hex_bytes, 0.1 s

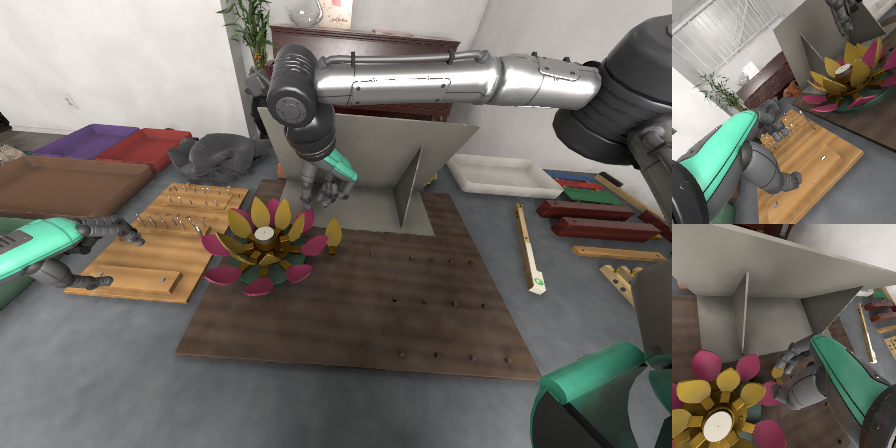R -22 278 339, -23 97 -7, 69 21 69, 23, tips 15 28 125, 23 66 126, 6 66 125, -10 40 66, -21 39 59. L -347 331 225, 15 91 39, -33 42 -84, 58, tips 15 -10 124, 24 -84 125, 6 -83 126, -10 -41 66, -21 -39 60. Base. Camera 427, 4 71 71, 100 -6 0

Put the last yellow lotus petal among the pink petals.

7E582D8098197B3736C1C800800800800800800800800800800800800800800800800800800800800800631800800800800800800800800800800800800800800800800800800
